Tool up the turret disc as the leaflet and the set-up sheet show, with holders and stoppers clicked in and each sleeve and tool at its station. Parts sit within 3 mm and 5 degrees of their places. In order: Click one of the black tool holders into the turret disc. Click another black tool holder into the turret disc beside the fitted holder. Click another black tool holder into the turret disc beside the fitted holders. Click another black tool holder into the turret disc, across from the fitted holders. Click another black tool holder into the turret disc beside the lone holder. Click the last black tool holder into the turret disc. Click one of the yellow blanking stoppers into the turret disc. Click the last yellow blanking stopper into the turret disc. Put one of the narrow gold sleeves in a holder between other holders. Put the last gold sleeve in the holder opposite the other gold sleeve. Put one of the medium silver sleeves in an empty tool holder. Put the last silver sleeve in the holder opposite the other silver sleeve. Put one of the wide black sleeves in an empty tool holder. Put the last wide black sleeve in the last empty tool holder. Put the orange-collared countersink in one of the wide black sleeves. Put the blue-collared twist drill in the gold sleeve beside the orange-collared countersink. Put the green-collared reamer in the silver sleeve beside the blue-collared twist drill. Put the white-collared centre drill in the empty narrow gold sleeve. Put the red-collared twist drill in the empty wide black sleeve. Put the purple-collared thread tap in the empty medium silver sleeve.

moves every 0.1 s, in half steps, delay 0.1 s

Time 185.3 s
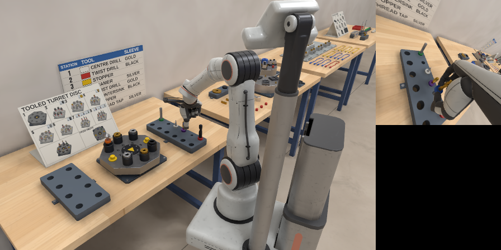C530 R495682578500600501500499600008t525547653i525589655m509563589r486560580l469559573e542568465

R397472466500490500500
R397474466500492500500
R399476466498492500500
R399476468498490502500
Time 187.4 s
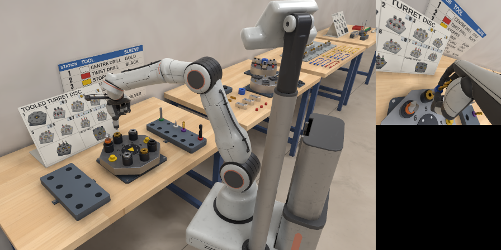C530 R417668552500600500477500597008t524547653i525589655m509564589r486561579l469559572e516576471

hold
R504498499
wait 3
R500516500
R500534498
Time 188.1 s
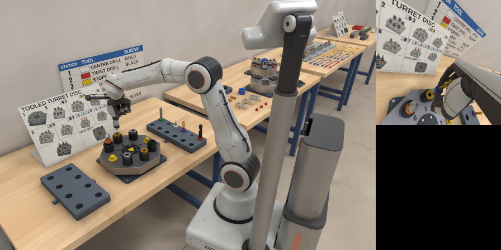C530 R417668552500600500477500597008t524547653i525589655m509564589r486561579l469559572e515576472

R500538498
R502526498
R502512500
hold
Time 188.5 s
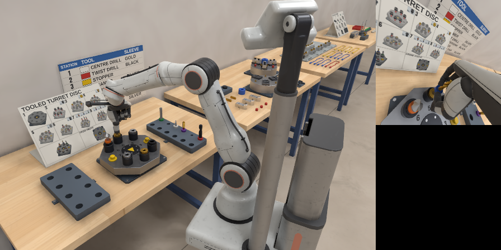C530 R417676552500600500477500597008t525547653i525589655m509564589r486561579l469559572e514577472

hold
hold
R502506498
R502516498
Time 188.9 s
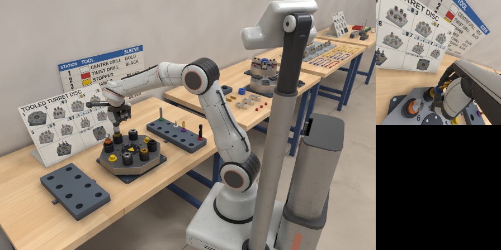C530 R417676552500600500477500597008t525547653i525589655m509564589r486561579l469559572e513577473

R502526500
R504528499
R504518499
R502504500
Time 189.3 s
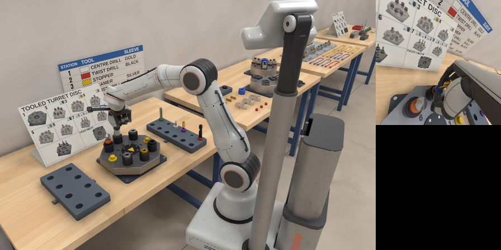C530 R417682552500600500477500597008t525547653i525589655m509564589r486561579l469559572e512578473

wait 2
Rt501510496i502489495
R502498500t500501500i500499500
Rt500499500i500501500
R502496500t500499500i500502500
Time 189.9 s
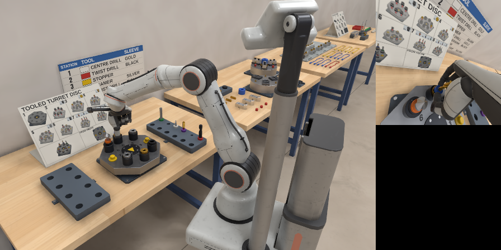C530 R417682552500600500477500597011t524545654i525590655m509564589r486561579l469559572e512578473

R502490500t500499500i500502500
R502482502t500498500i500502500
R511470512t499492501i499506500m500497505r500500504l500500503
R520464527t499493500i499504501m500499509r500498505l500498505
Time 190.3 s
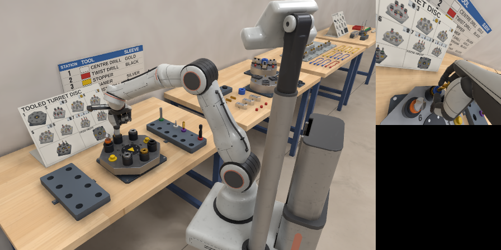C530 R417678553500600500477500597015t524541654i525594655m509563590r486561580l469559573e513577473

R534468548i499503501m500499509r500497510l501496506
R549476568m500500509l501498507
R557484580500500502500m500499507r499500505
R563488587m500500505r500500503l500501504
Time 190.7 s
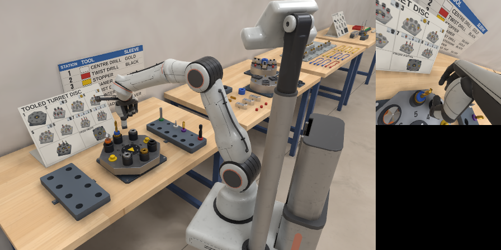C530 R427673567500600500477500597021t523537654i524597656m509562603r486558590l469556581e518576476

R563492587500500502500r500500503
R563492589500500502500m500500501l501500502
R563492589r500499502l501499501
R565492589
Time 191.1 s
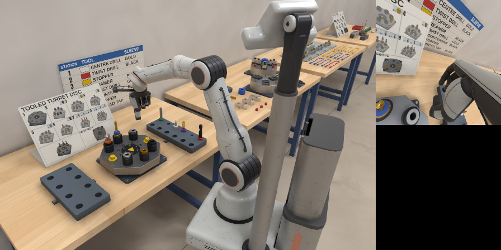C530 R440671587499600499477501597021t523537654i524597656m509562605r486558593l470556584e521578483

R565494589500502502500
R563494587
R562498585502500502500
R562506585502500502500
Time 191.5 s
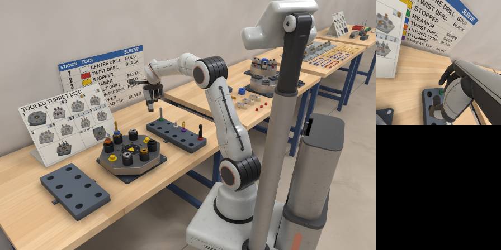C530 R454671606498600498477501597021t523537654i524597656m509562605r486557594l470555584e523581493

R557520576
R546532564
R534544546
R519548523
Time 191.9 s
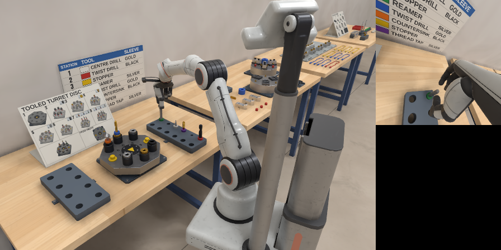C530 R464678621497600498477502597021t523537654i524597656m509562605r486557594l470555584e524587503

R507536507502500502500
R502522500
R502510498
hold
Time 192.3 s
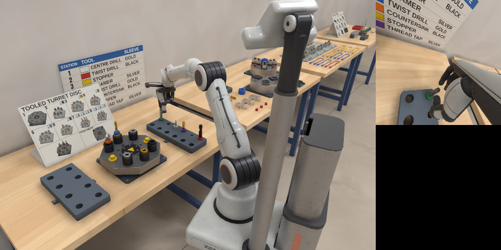C530 R465684623497600498477501597021t523537654i524597656m509562605r486557594l470555584e524589504

hold
hold
hold
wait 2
R499496494
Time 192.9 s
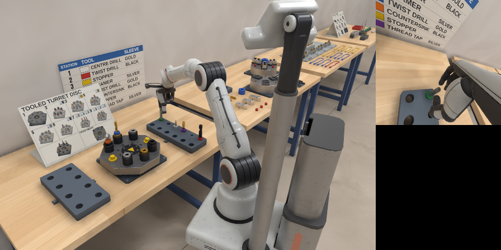C530 R465684623497600499477500597021t523537654i524597656m509562605r486557594l470555584e524589504

hold
hold
hold
R499516496
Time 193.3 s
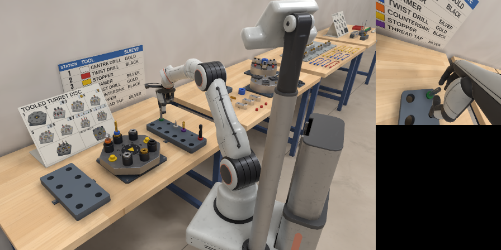C530 R464684622497600499477500597021t523537654i524597656m509562605r486557594l470555584e524589504

R497534496
R499546496
R502544498
R501544496
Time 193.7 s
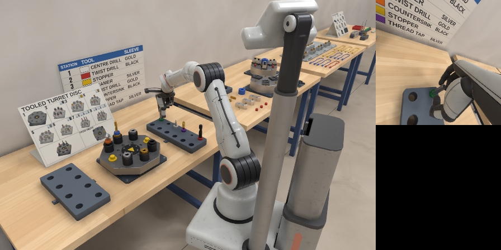C530 R464693622497600499477501597021t523537654i524597656m509562605r486557594l470555584e522591506

R502540498
R502532498m500500501
R502522498
R501510496
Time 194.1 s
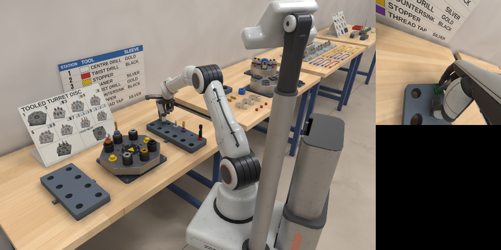C530 R464701622497600499477500597021t523537654i524596655m509562606r486557594l470555584e521593508

hold
R501504496i500501502
Rt500500501
Rt501503501i500499502
Rt501508500i500494501
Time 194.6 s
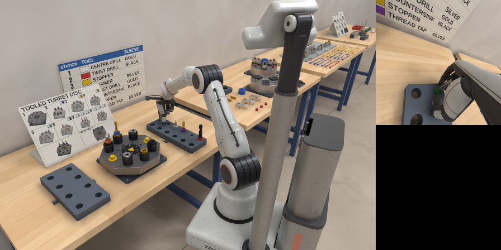C530 R464700622496600500477500597020t524537655i524596656m509562606r486557594l470555584e521593508

Rt500504500i500497501
Rt501508497i502492497m500500497r500501498l500500499
Rt502517493i503484493m500499495r500500496l501500496
Rt503523489i504478489r500500496
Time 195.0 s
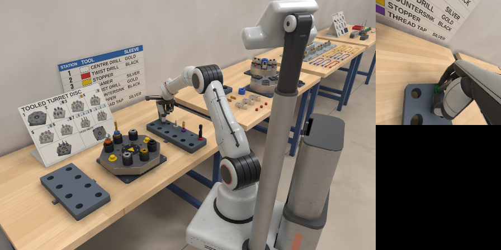C530 R464701622497600499477500597008t525545653i525589654m509561603r486557592l470555583e521593508

Rt502520491i503481491m500500495r500500496l501501496
Rt503522491i504479491m500500495r500500496l501501496
Rm500500495r500500496
R500492498t503521490i504478490m500500496r500501496l500501497
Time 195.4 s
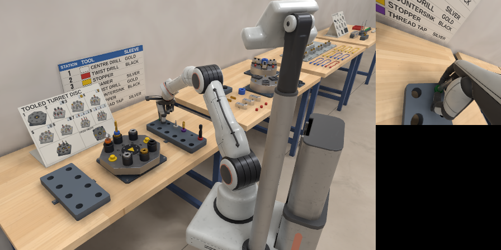C530 R464701622497600499477500597007t525547653i526589655m509561597r486557586l470556578e521593508

R499484496m500500496r500501496l500501497
R499468496m500500496r499501496l500501497
R500454498
R499448496i504479489m500501497r499502498l500501498
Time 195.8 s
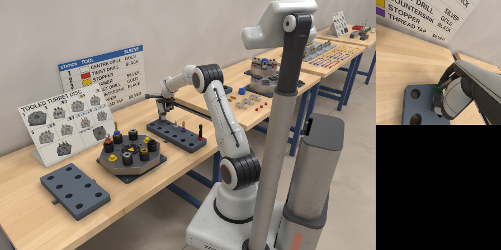C530 R464696622497600499477500597007t525546654i525589655m509561592r486558582l470558574e522592507

R498446490
R488444474t502520490m500502498r500502498l500501498
R481446455
R468452433i504480490m500502499r500502499
